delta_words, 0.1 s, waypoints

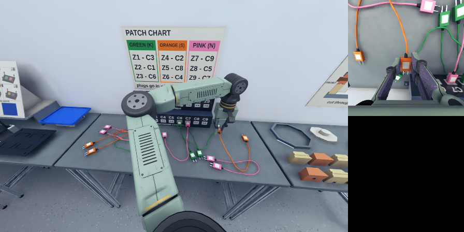R 233 428 425, 1 100 0, -100 1 6, 24. Base. Camera 1359, 0 62 78, 100 0 0

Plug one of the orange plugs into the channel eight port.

R left 74 down 2 away 18 ccw 3 tipleft 1 close 24 B500500500
